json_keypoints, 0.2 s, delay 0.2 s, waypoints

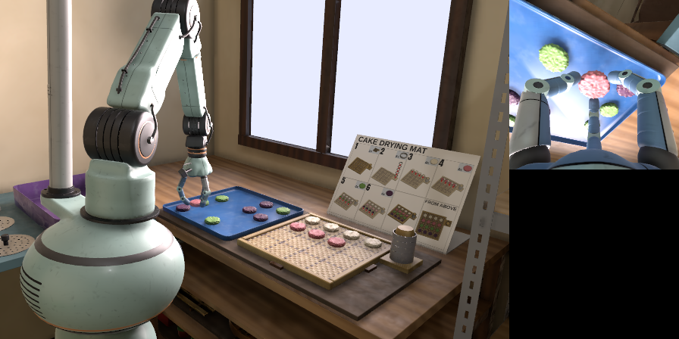R 360 243 870, -1 0 -100, 8 100 0, 46, tips 0 -30 146, 27 16 147, -27 16 146. Base. Camera -440 -858 1349, 67 70 -26, 73 -69 2
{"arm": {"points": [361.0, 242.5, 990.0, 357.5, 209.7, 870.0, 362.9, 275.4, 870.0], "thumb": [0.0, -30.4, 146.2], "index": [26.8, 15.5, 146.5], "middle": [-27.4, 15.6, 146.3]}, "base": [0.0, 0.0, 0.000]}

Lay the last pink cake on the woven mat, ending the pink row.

{"arm": {"points": [361.9, 239.4, 992.0, 358.5, 213.3, 872.1, 362.9, 265.2, 872.0], "thumb": [0.0, -22.0, 143.7], "index": [15.4, 8.2, 142.2], "middle": [-16.6, 9.4, 142.6]}, "base": [-0.7, -0.3, 0.000]}
